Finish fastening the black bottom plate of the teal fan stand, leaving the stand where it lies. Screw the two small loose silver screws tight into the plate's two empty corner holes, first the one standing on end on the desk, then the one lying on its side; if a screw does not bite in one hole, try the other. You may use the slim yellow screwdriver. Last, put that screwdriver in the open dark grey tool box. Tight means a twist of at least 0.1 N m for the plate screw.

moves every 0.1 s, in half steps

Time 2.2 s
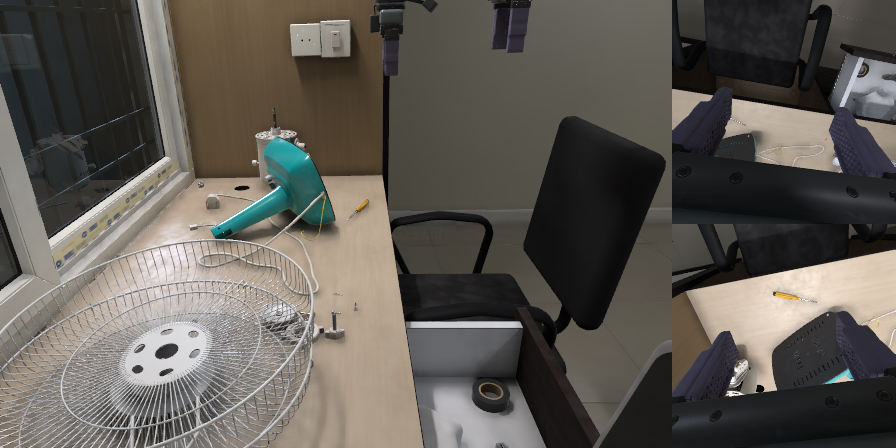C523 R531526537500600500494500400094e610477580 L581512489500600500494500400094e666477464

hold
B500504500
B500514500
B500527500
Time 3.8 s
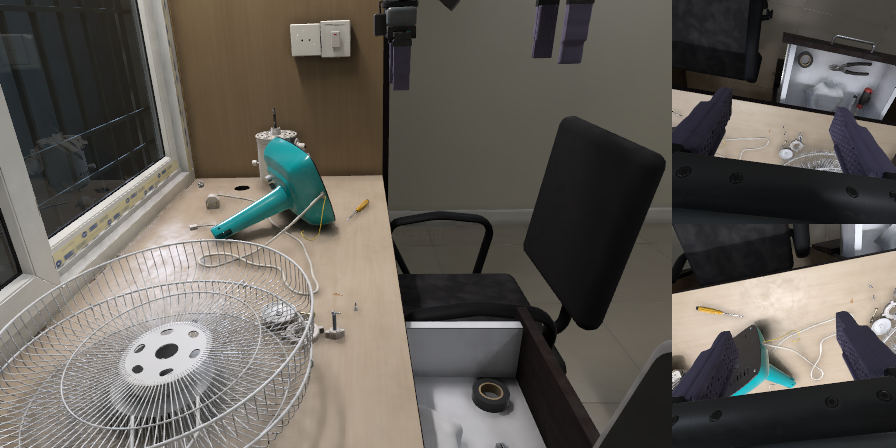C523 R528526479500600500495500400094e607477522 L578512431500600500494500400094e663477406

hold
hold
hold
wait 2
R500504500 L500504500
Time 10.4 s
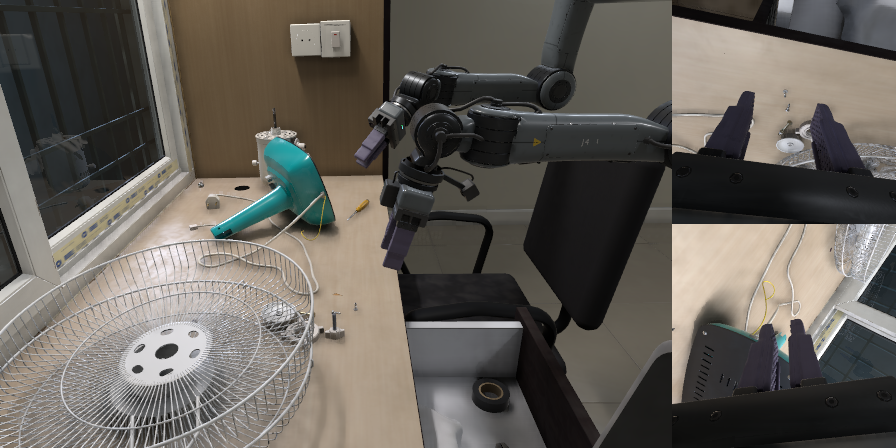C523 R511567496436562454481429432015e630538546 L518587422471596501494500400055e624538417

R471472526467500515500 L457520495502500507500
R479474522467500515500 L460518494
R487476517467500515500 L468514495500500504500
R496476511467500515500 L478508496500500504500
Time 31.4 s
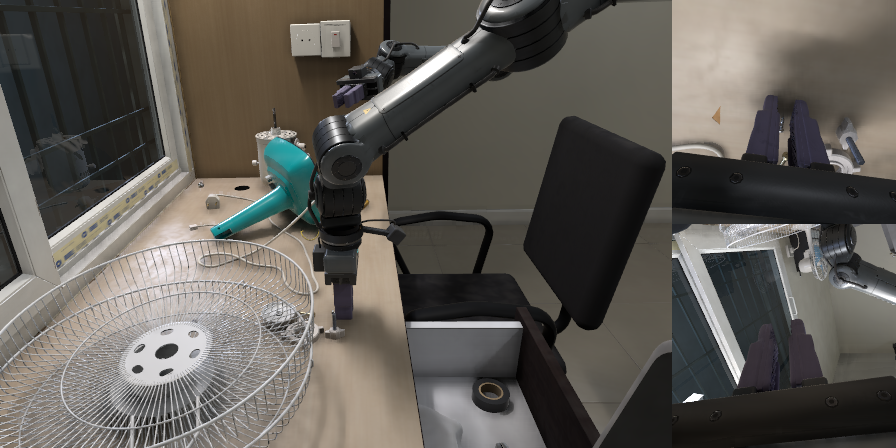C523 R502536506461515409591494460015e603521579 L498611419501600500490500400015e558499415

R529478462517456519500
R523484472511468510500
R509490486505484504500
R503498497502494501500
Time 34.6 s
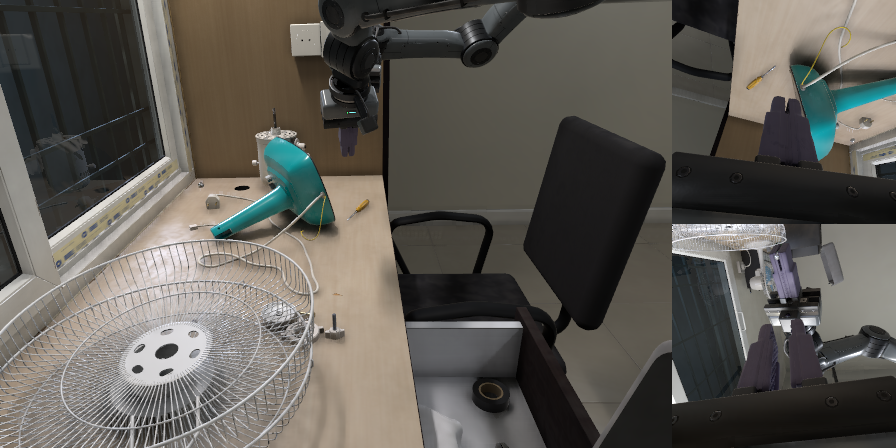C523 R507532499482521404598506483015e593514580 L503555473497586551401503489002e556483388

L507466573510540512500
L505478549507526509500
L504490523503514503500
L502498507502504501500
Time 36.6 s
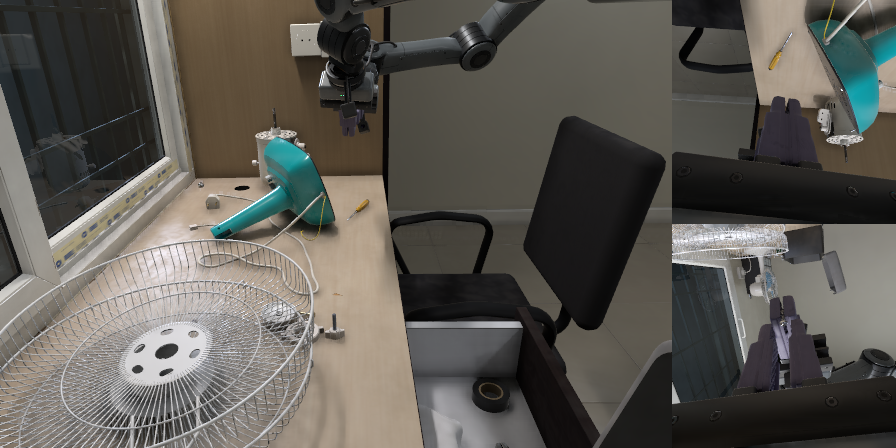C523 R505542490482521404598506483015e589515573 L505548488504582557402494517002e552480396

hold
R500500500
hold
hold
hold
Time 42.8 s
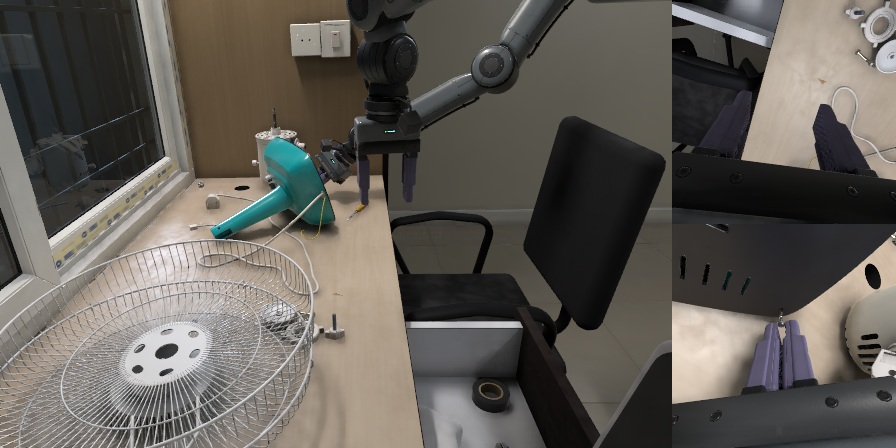C523 R476606563425567502448440561006e592526537 L517564430500600500400500493060e558469375

R497502497482506491500
R497502497479508492500
R498500495479508492500
R498500495482506491500
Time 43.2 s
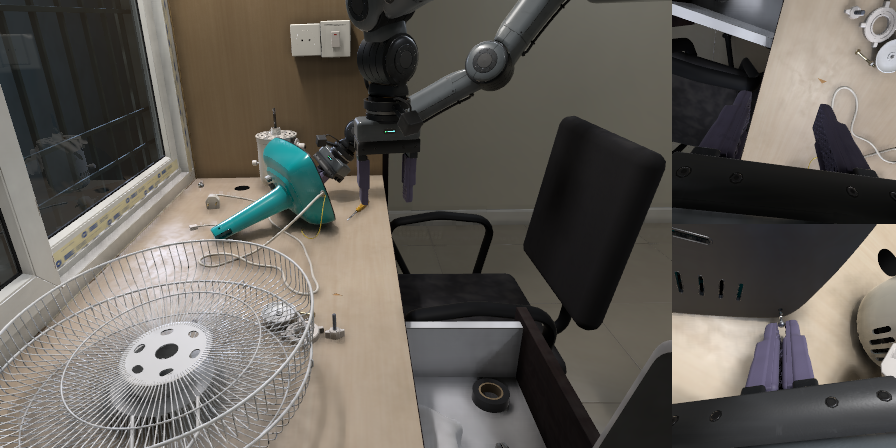C523 R476606563430571495449454573006e589524539 L517564430500600500400500493060e558469375

R495502496482506491500
R499504497481506489500
R501502496481506489500
R500500496484508492500
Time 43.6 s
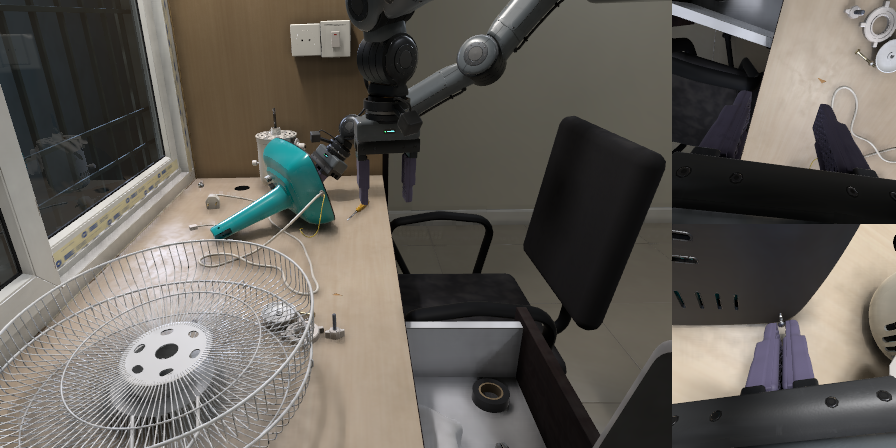C523 R475606562435575488449469580007e585521541 L517564430500600500400500493060e558469375

R499502497489506496500
R499500497
hold
hold
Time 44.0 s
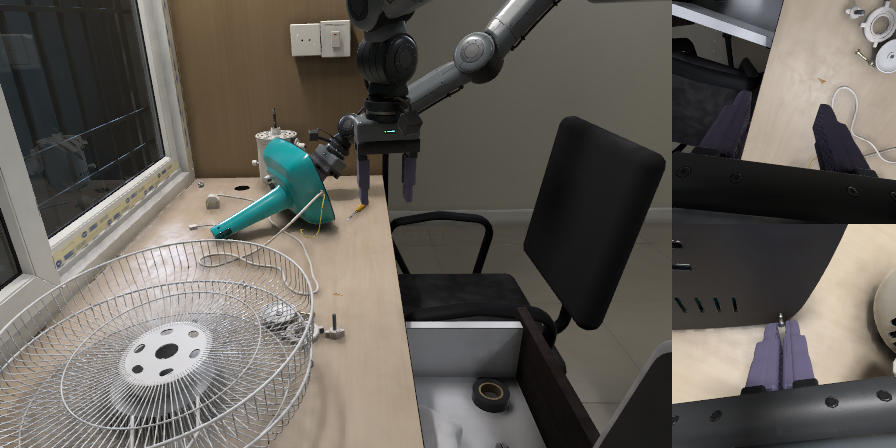C523 R475606562437576486451474583006e584520542 L517564430500600500400500493060e558469375

hold
hold
hold
R499500497500498500514
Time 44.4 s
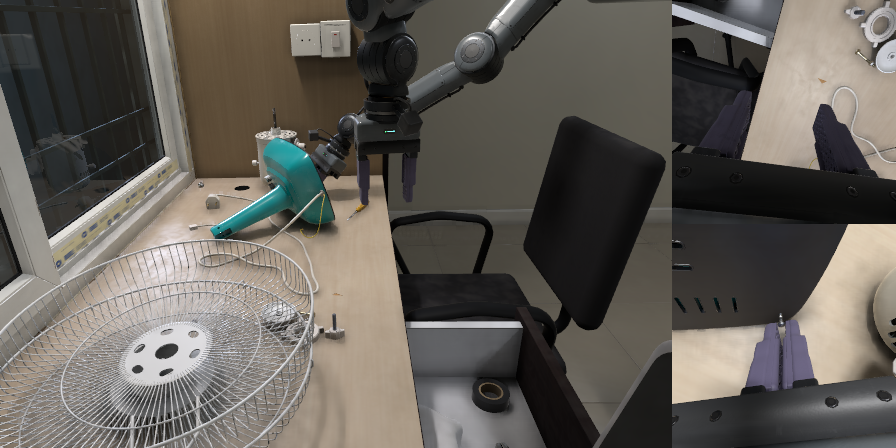C523 R475606562437576486451474583006e584520542 L517564430500600500400500493060e558469375

R499500497500498500509
hold
hold
hold
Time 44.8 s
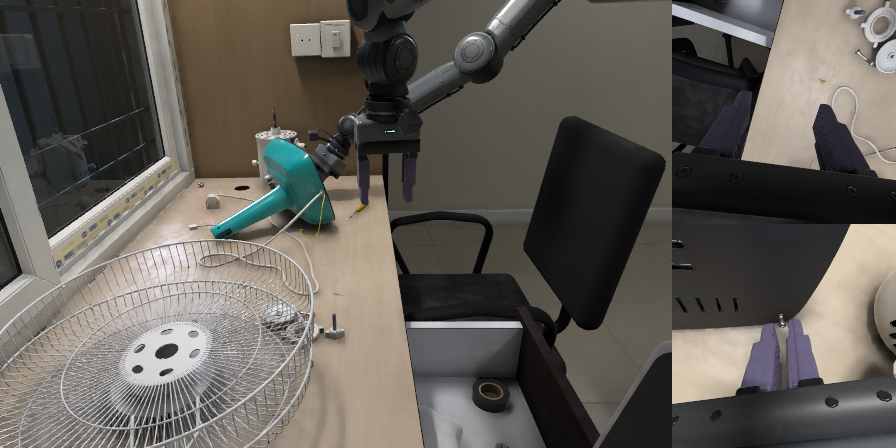C523 R475606561437576486450474582019e584520542 L517564430500600500400500493060e558469375

hold
hold
hold
hold
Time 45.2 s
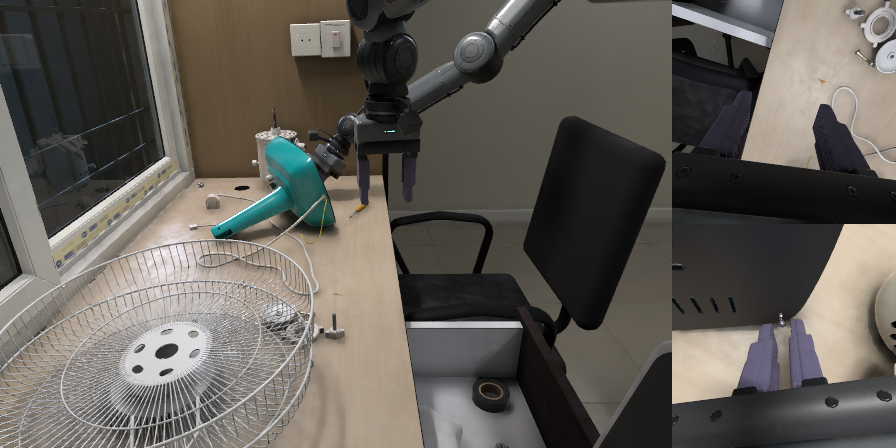C523 R475606561437576486450474583015e584520542 L517564430500600500400500493060e558469375

hold
R507496505
R516490508
R526482512504498501500
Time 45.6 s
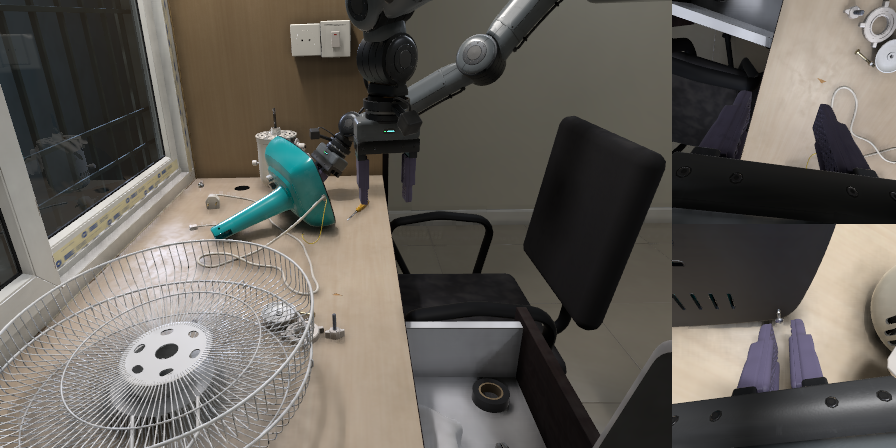C523 R477605562437576486450474582015e586521540 L517564430500600500400500493060e558469375

R529474515509494503500
R526464516521482506500
R524456515534472511500
R522452515545466512500
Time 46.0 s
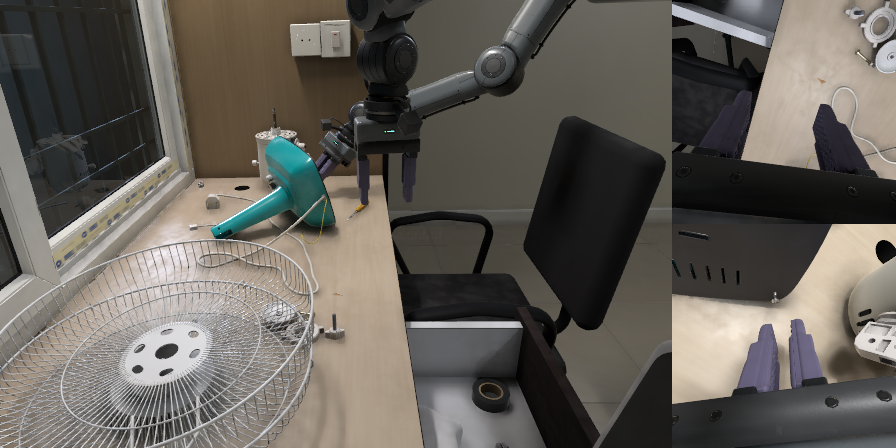C523 R482598566435575489444462573015e596528534 L517564430500600500400500493060e558469375

R520450514546462513500e559530509
R518448515546462513500
R520448514549462512500
R521450512549462512500
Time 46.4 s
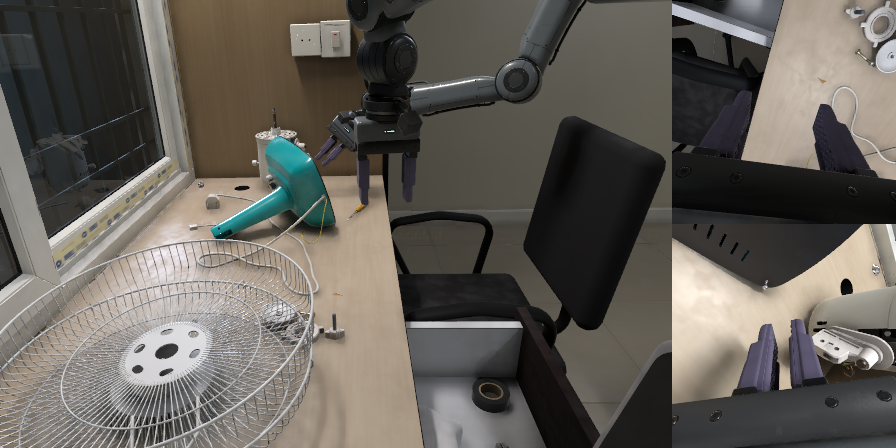C523 R487586569429571497432433531015e609534537 L517564430500600500400500493060e558469375

R519450511547462511500
R519450511547462511500
R519452507547462511500
R518460492548462509500
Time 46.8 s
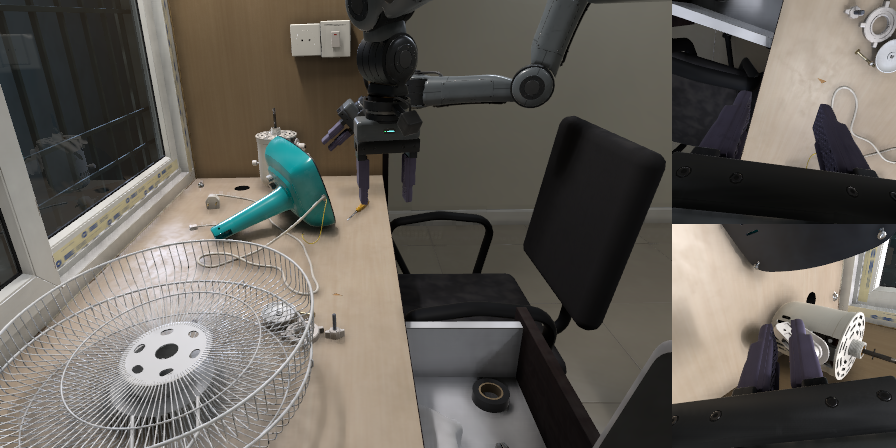C523 R492575571424565501436425485015e619537544 L517564430500600500400500493060e558469375

R515468476548462509500
R512474466547462511500
R513476460549462512500
R513478454550464510500
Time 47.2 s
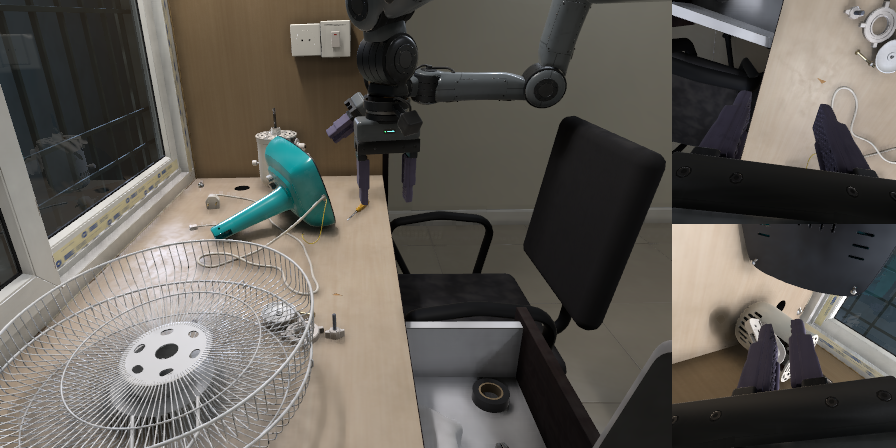C523 R495569565419559501450432446015e629537553 L517564430500600500400500493060e558469375

R512480449550464510500
R511482447549464512500
R511482447549464512500
R511482447547466511500
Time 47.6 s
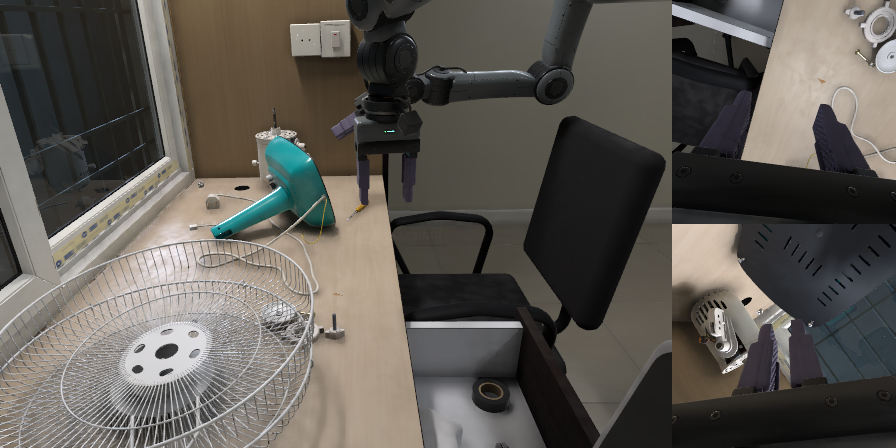C523 R498565554415552499475457413015e635536560 L517564430500600500400500493060e558469375

R511480447549466512500
R512480445551464512500
R512482445548464513500
R512482445548466513500e501486537
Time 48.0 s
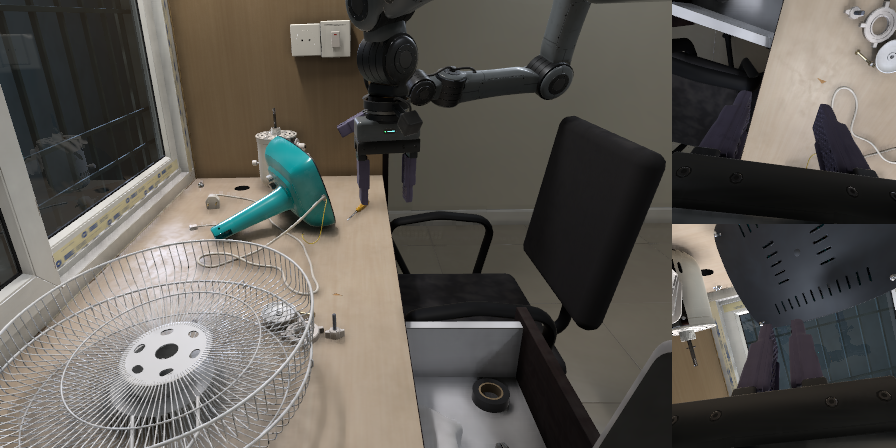C523 R501560540410544493506497400015e637534568 L517564430500600500400500493060e558469375

R514480443550466514500
R512478443549466516500
R512482443549466518500
R512482443548466520500
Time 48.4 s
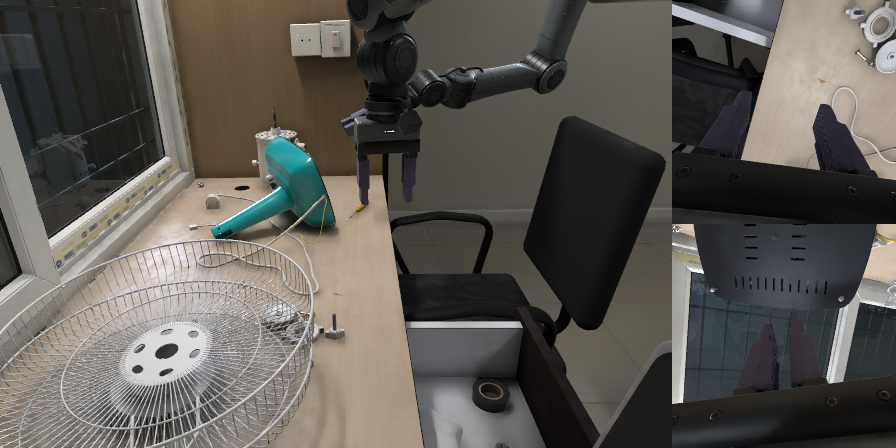C523 R504555528408537485529536411015e636531574 L517564430500600500400500493060e558469375

R514480443548466520500
R513480441548468520500
R514480439547468522500
R515480437547468524500
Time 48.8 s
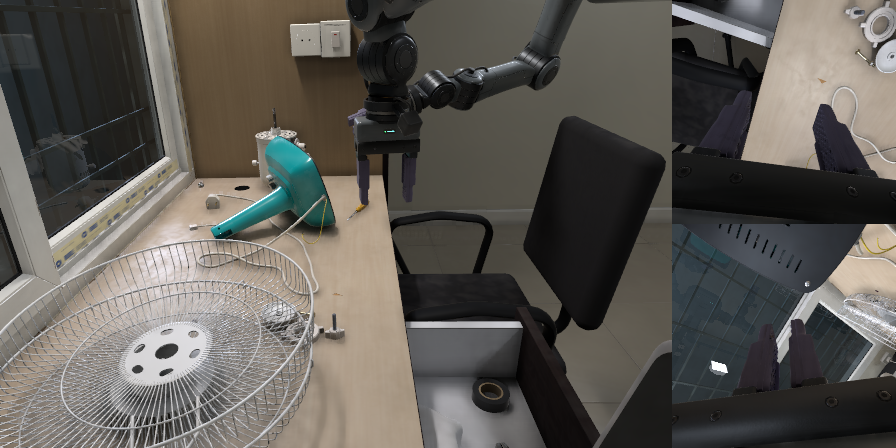C523 R507551514408530474540570440015e633529578 L517564430500600500400500493060e558469375

R516480440548468526500
R516480440547468528500
R516480440545468527500
R516480438545470529500
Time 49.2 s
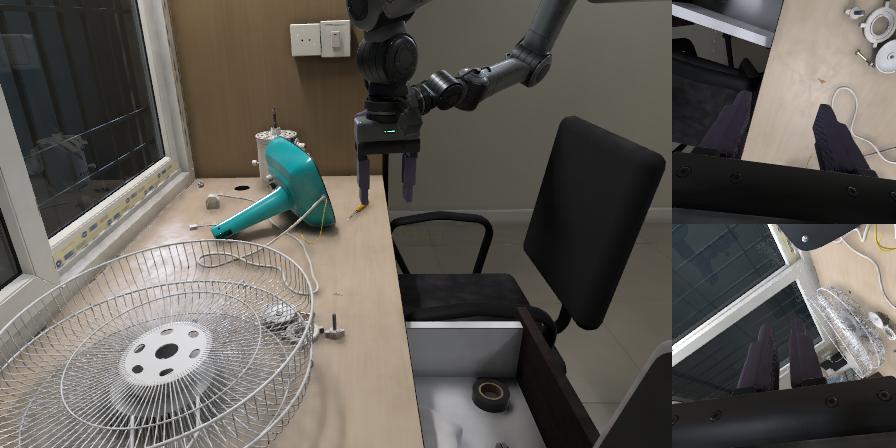C523 R511547501411523461532592479015e628527581 L517564430500600500400500493060e558469375

R517478436544470531500
R518478434541470532500
R517478436540470536500
R518480434539470538500
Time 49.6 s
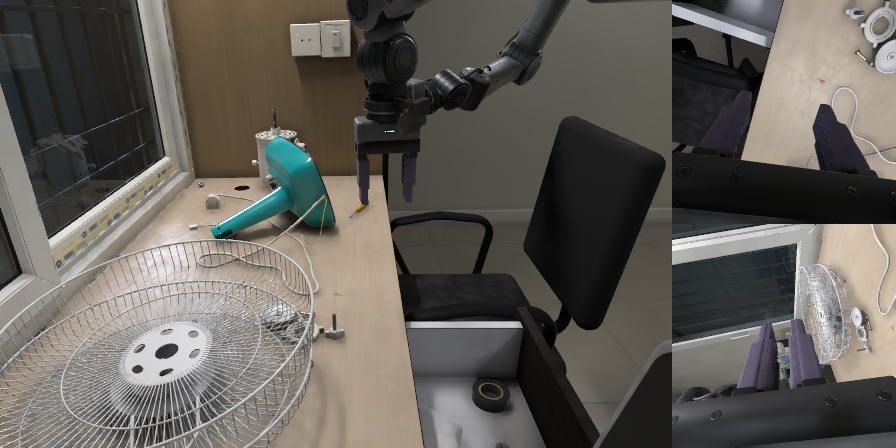C523 R514543488416516449512599512015e622526581 L517564430500600500400500493060e558469375

R518480434539470540500
R520478433536472541500
R520478433535474543500
R521478431533474544500
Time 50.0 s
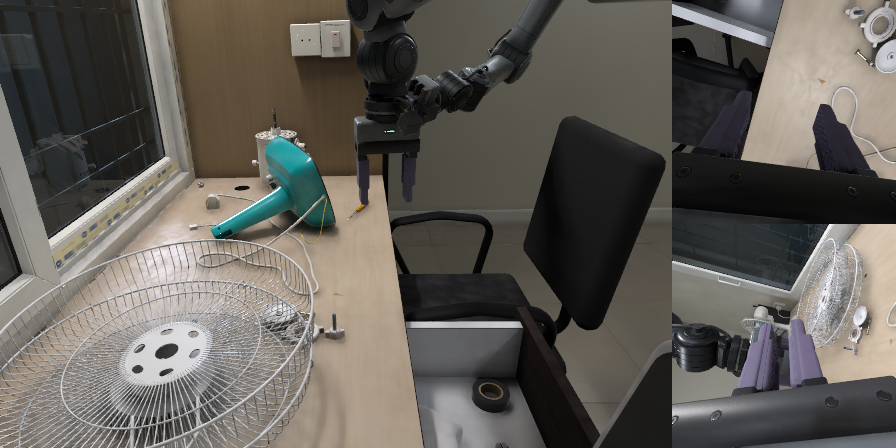C523 R519537472426507433471587541015e615525580 L517564430500600500400500493060e558469375

R520476435530474545500
R515482448524480539500
R512488462516486527500
R508494479508492514500
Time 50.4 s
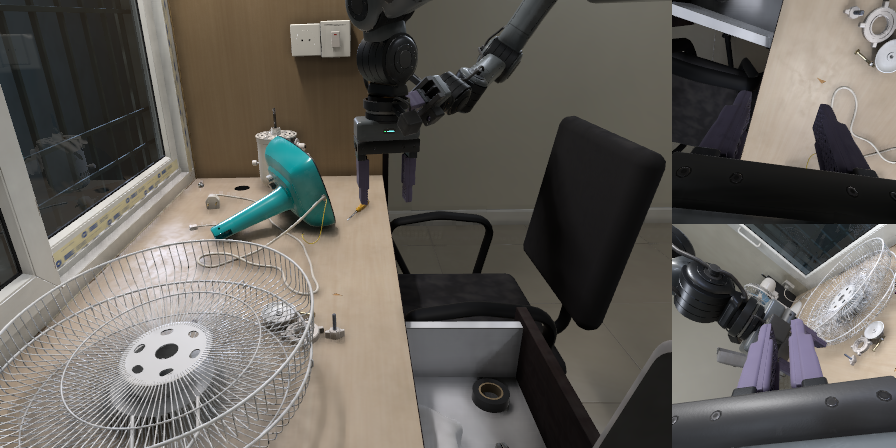C523 R522534461435500424444568548015e608524577 L517564430500600500400500493060e558469375

R502498494
hold
hold
B500499499
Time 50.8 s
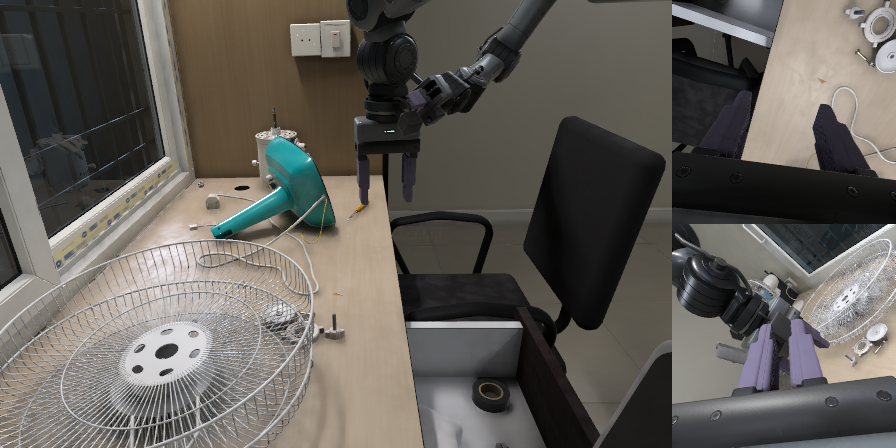C523 R523533459437500422441564548015e607524577 L517564430500600500400500493060e558469375

B501495492
B502489480
B502482465
B501475452
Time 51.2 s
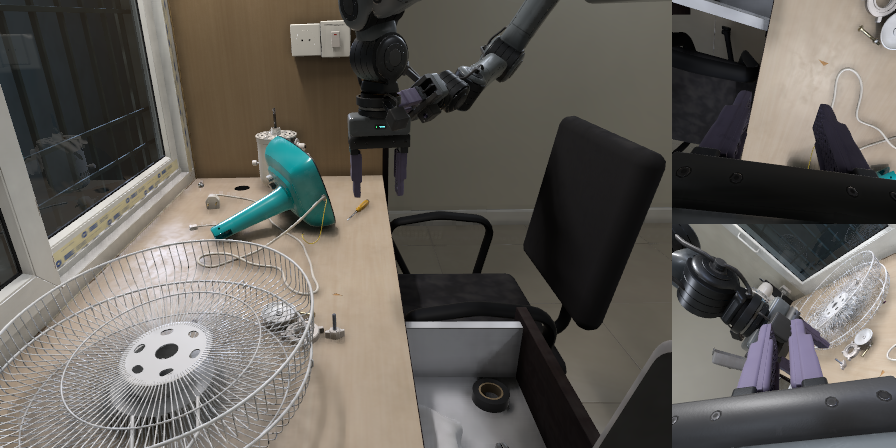C523 R522533470432499426444565551015e613524584 L514564441500600500400500499060e551469385

B501470441
B503466434
B506464430
B507464430
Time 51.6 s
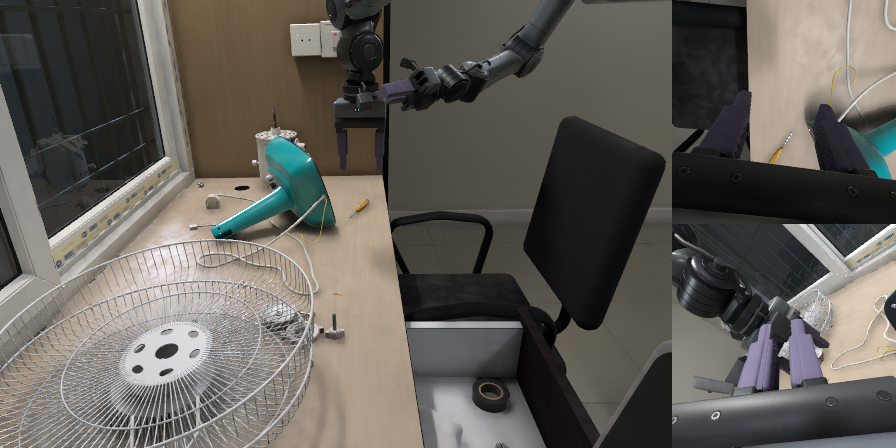C523 R523533510419500441455565562015e634524602 L509564483500600500402500519060e535469420

B507465432
B506468438
L502500498 B505473446
B504479457
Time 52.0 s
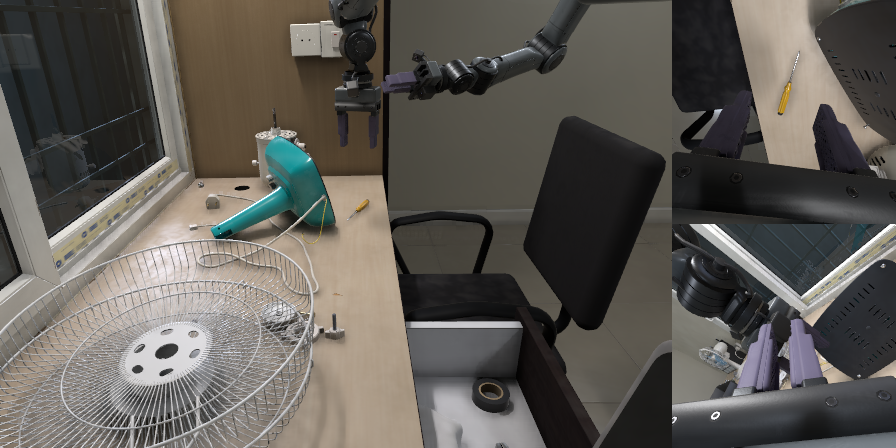C523 R530533548409500458468564569015e657523617 L512564524500600500407500537060e524469457

B503486471
B502493486
hold
hold
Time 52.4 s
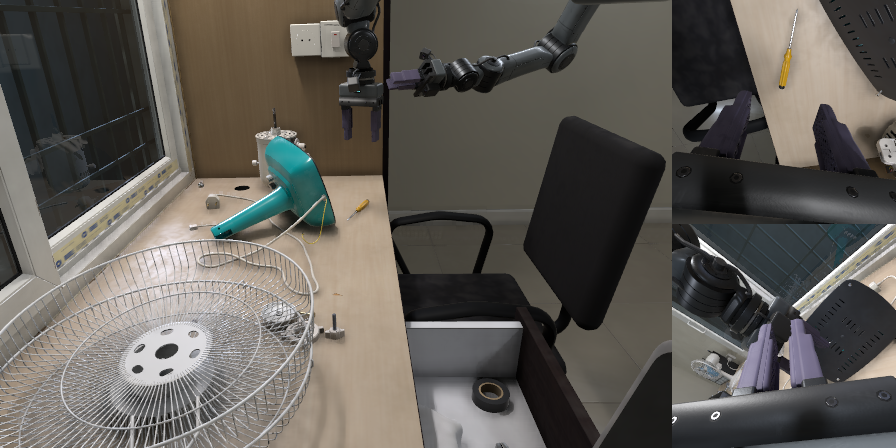C523 R534533558407500463471564571015e664524620 L514564535500600500409500542060e523469468

hold
hold
hold
hold
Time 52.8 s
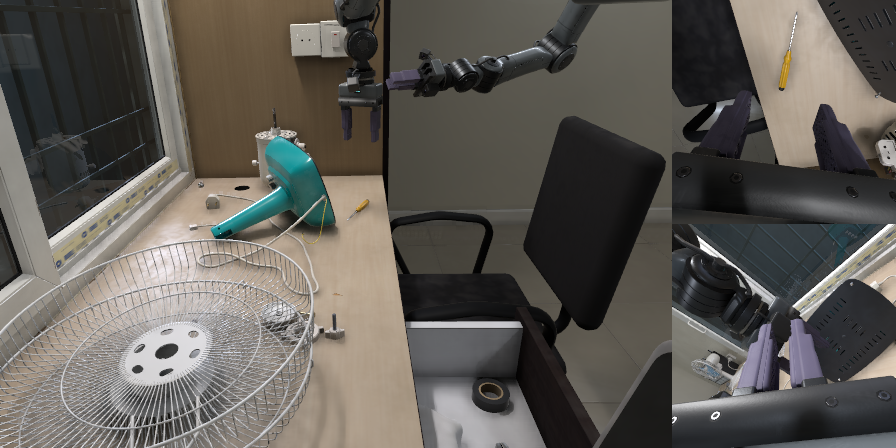C523 R533533557407500463471565571015e664524620 L513564535500600500409500542060e523469467

hold
R500506500 L500506500
R500520500e500518500 L500520500e500518500
R500536500e500536500 L500536500e500536500
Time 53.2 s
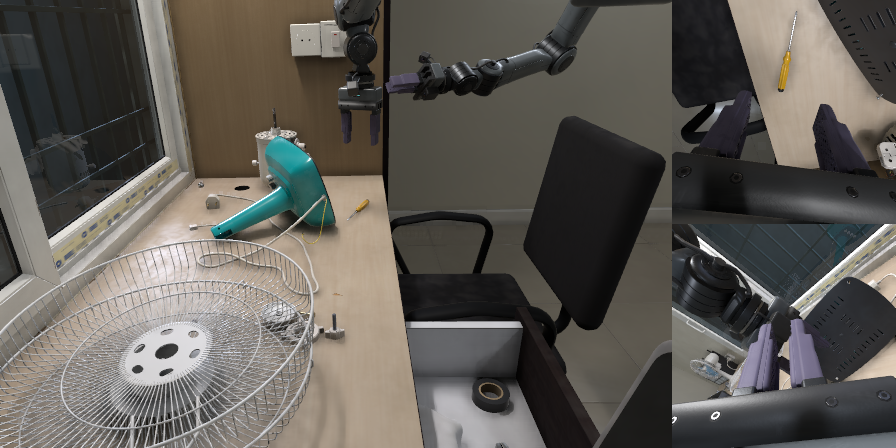C523 R533536558407500463471565571015e664525620 L513567535500600500409500542060e523471467

R502544500e500544500 L502544500e500544500
R500544500e500542500 L500544500e500544500
R500538500e500540500 L500538500e500540500
R500524500e500532502 L500524500e500530498
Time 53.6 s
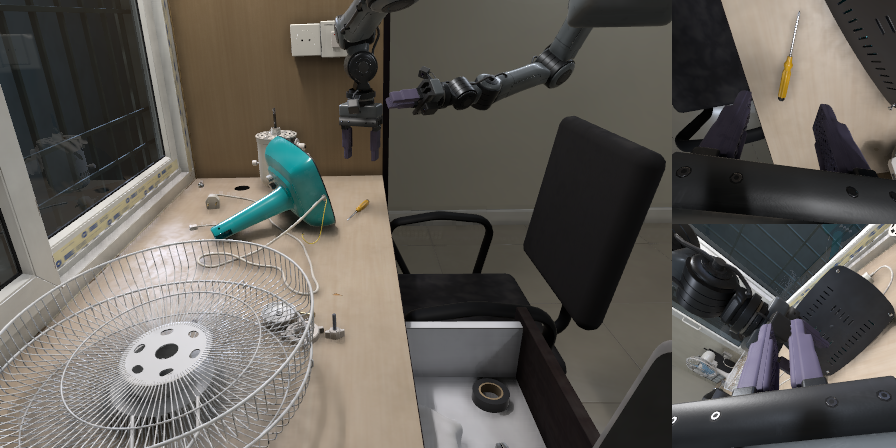C523 R533545557407500463471565571015e664535620 L514576535500600500409500542060e523480467

hold
hold
hold
hold
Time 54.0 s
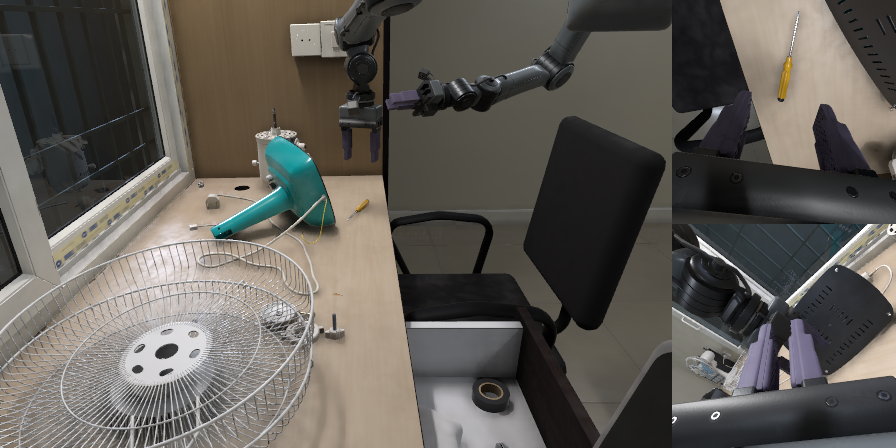C523 R533546558407500463471565571015e664536620 L513577535500600500409500542060e523482467

hold
L500518500500500500468
L498536500
R500500500 L498558498
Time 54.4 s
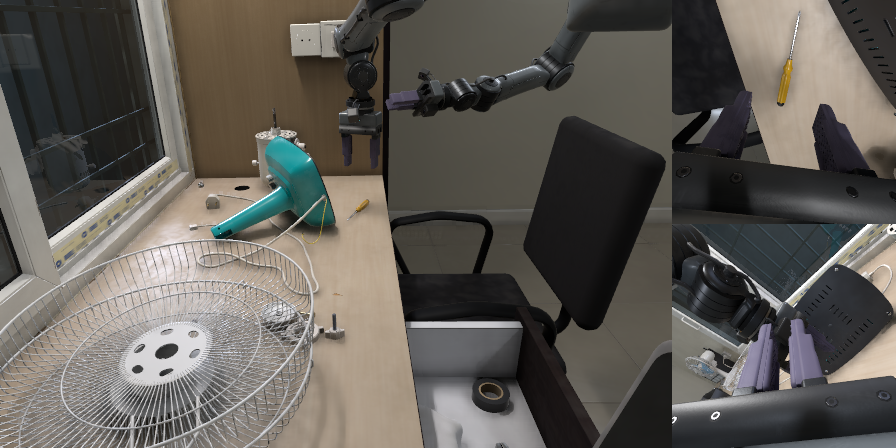C523 R533546558407500463471565571015e664536620 L513582535500600500409500542052e523484468

L496574499
L496580501
L496580501
L498574498
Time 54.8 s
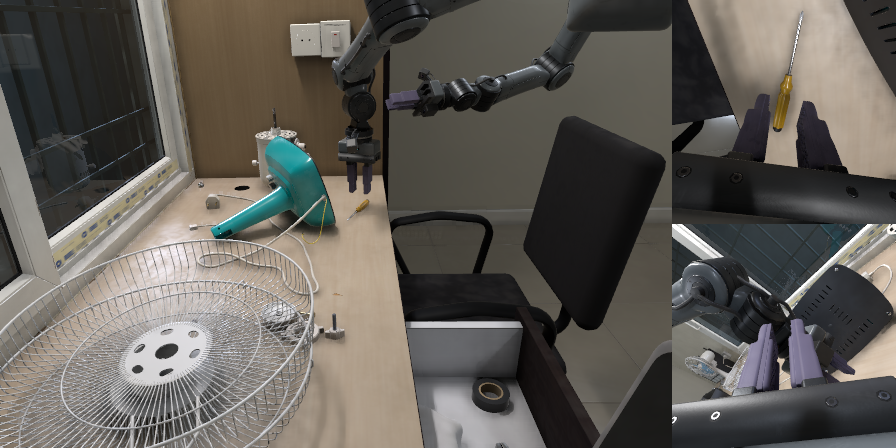C523 R533546558407500463471565571015e664536620 L512600535500600500409500542028e526493472

L498564498
L498548500e509520517
L498534500
L498520500
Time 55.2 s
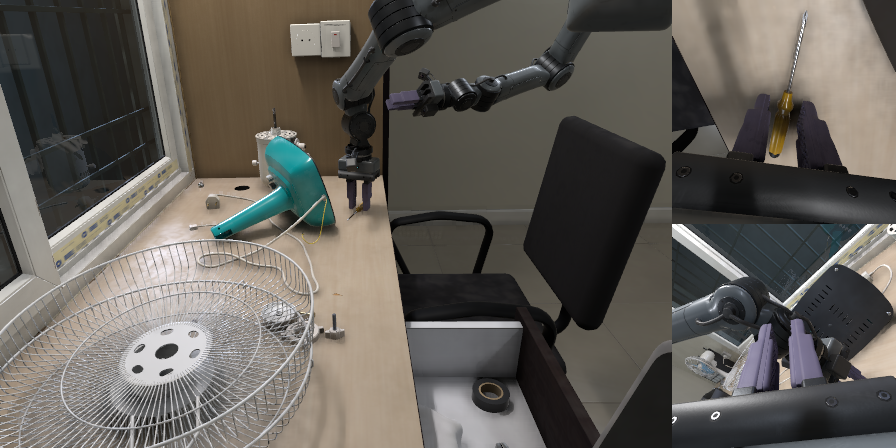C523 R533546558407500463471565571015e664536620 L512610535500600500409500542028e528498476

L500514498
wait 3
L500500500
hold
L500500498
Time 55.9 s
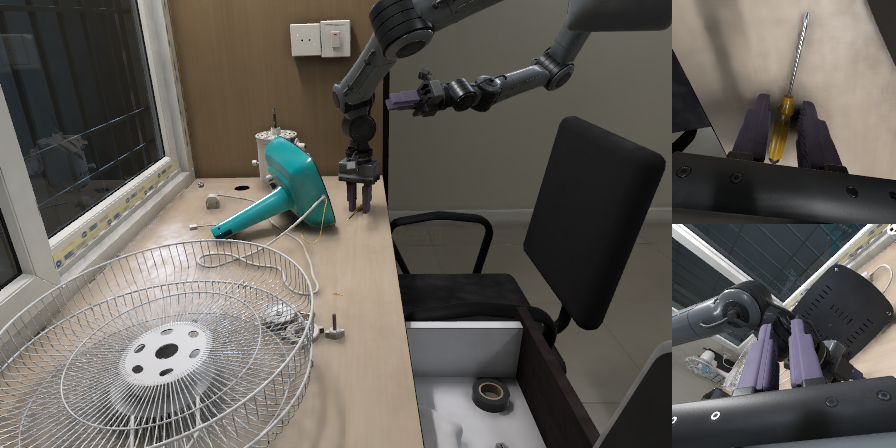C523 R533546558407500463471565571015e664536620 L512611534500600500409500542028e528499476

hold
hold
hold
L500500500500500500472
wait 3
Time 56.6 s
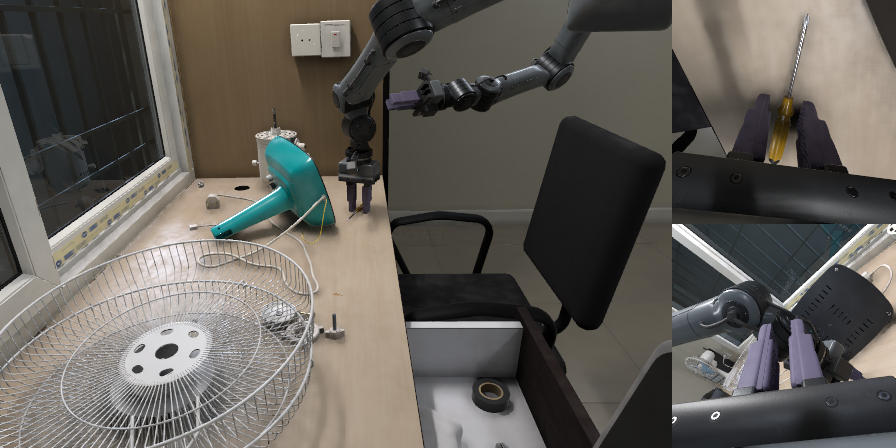C523 R533546558407500463471565571015e664536620 L512611534500600500409500542028e528499476

hold
hold
hold
hold
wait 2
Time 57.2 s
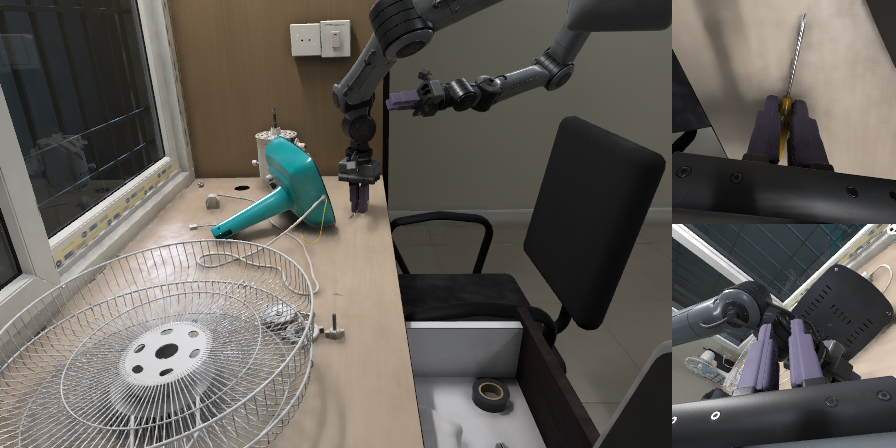C523 R533546558407500463471565571015e664536620 L512611534500600500409500542014e528499476

R500500500500500500512 L500486500
L500470500500502500500
L498448502504508501500
L497430507513514506500
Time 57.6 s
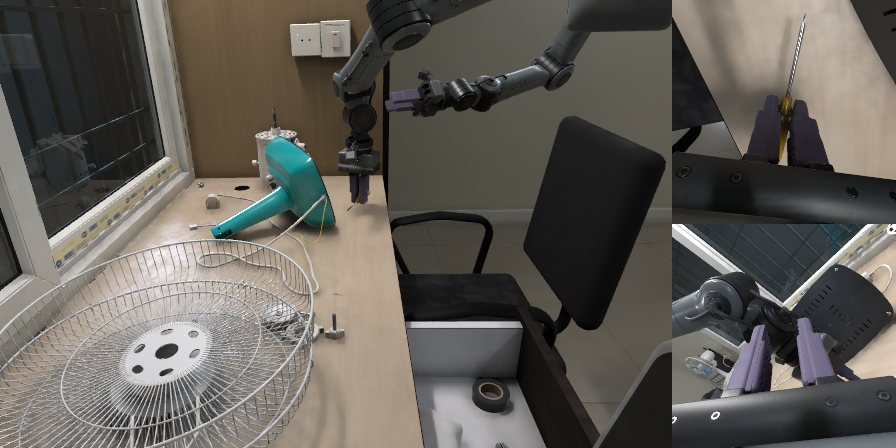C523 R533546558407500463471565571027e664536620 L512602535498600503411497546014e527495473

L496414511524526512500
L496406513533536517500e489446405
L496400515538540522500
L497398519539540526500
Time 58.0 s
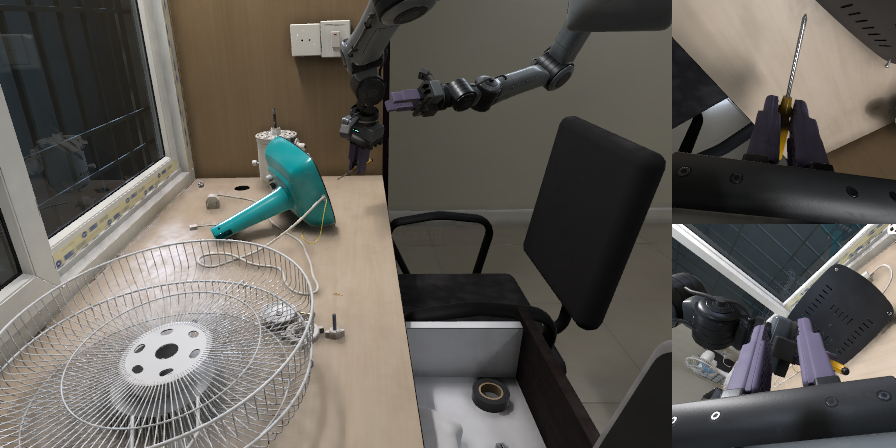C523 R533546558407500463471565571027e664536620 L511581538488595529429471564014e525485453

L498398525539538530500
L499398531538536535500
R500500500 L498396537538534537500
L496398541538530537500e523482440
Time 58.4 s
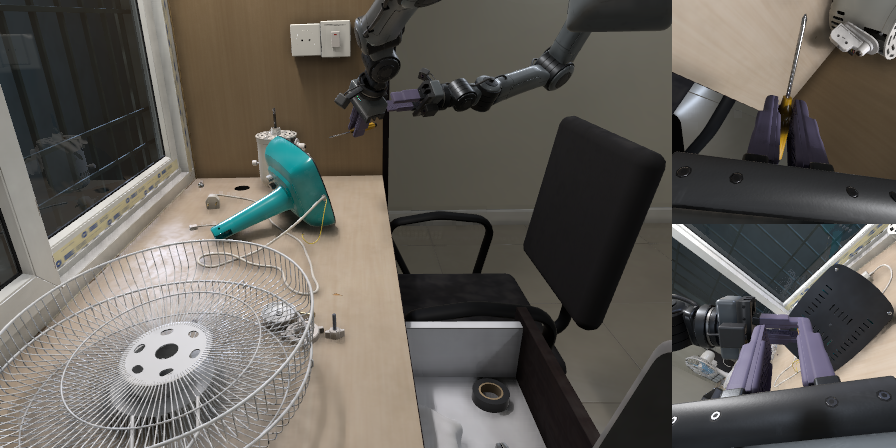C523 R533546557407500463471565571027e664536620 L510558545476577559460437566014e530479434

L497416535531522532500
L498440527522516525500
L500470514512508512500
L499492504505502503500
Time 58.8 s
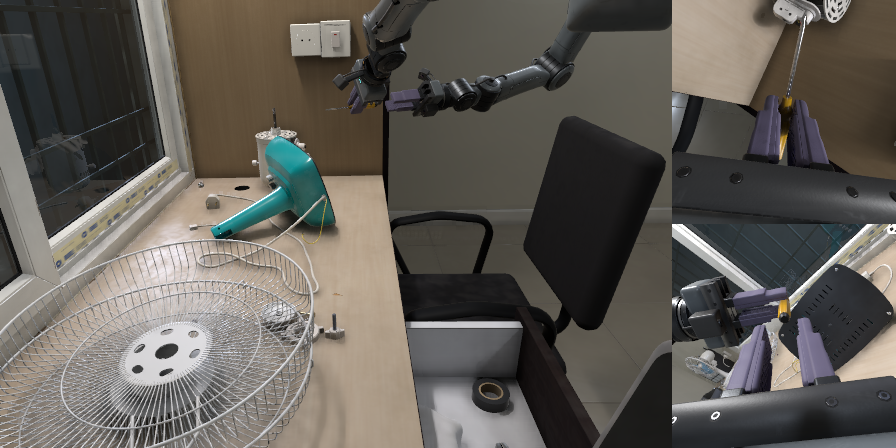C523 R533546557407500463471565571027e664536620 L510547549472564571476424560014e532477428

hold
L500500500
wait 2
R500500498
hold
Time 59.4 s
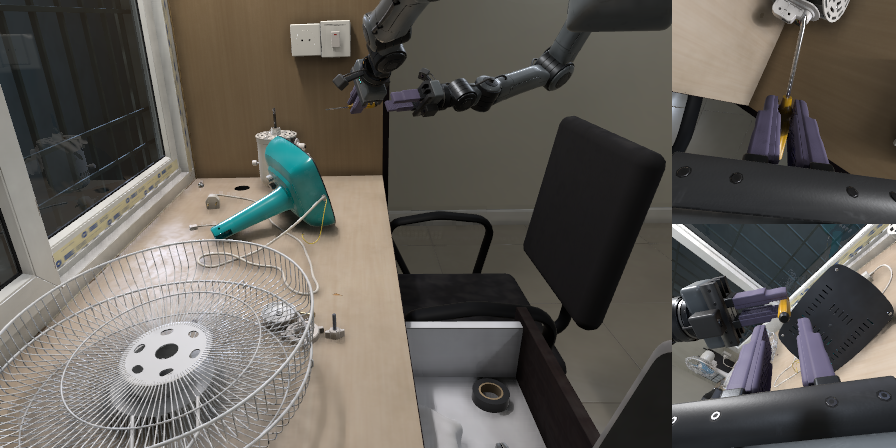C523 R533546557407500463471565571027e664536620 L510547549472564571476423560014e533477427

hold
hold
R491500495
R478500491
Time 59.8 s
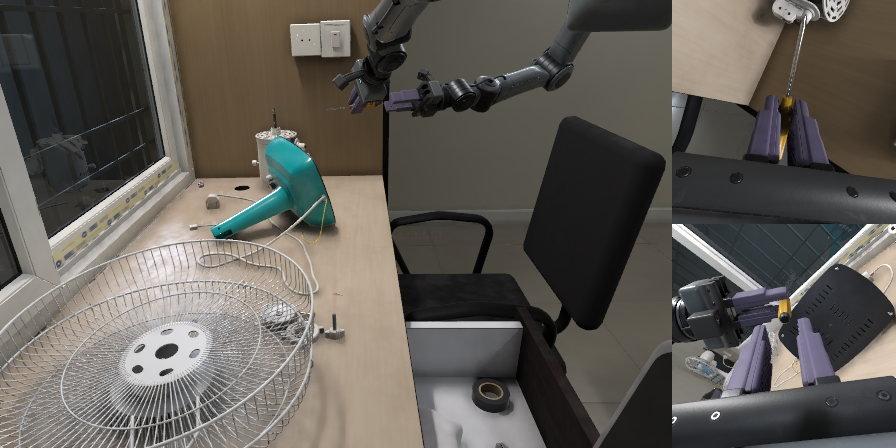C523 R533546557407500463471565571027e663537619 L510547549472564571476423560014e533477427

R465500485
R455500483
R453502483
R457502484
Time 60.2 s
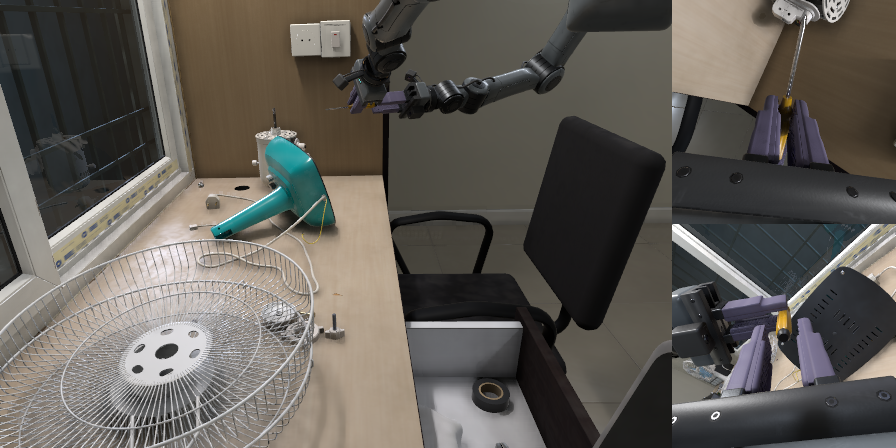C523 R524546553407499463471565571027e655538615 L510547549472564571476423560014e533478427

R468502487
R476500490
R483500493
R489500496
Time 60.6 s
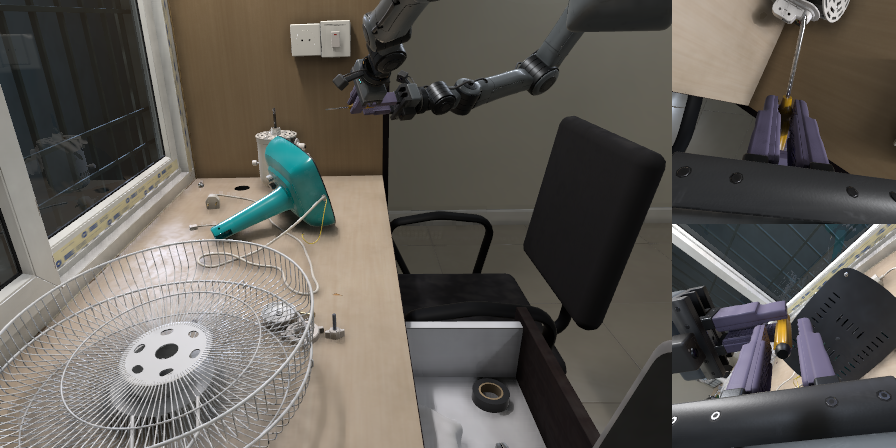C523 R517546551407500463471565571027e649538612 L510547549472564571476423560014e533477427

hold
hold
hold
R500500500502500500472
hold
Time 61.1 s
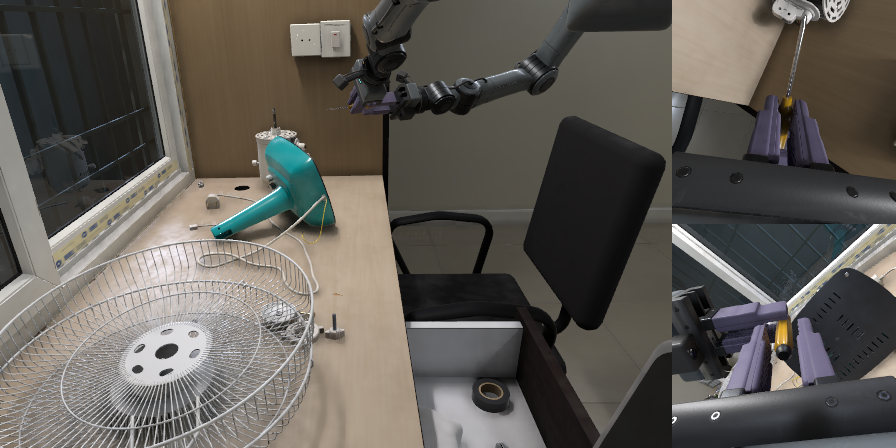C523 R517546551407500463471564571027e649538612 L510547549472564571476423560014e533477427

hold
hold
hold
hold
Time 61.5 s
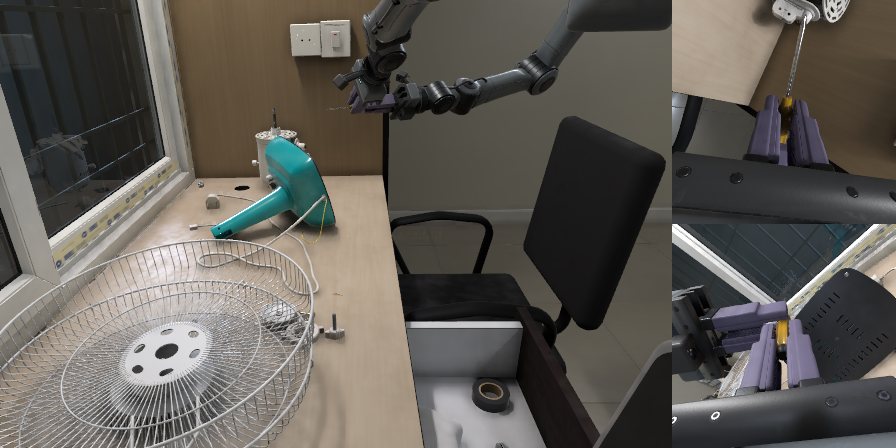C523 R517546551407500463471564571012e649538612 L510547549472564571476423560014e533477427

hold
hold
hold
hold
L500500500500500500518
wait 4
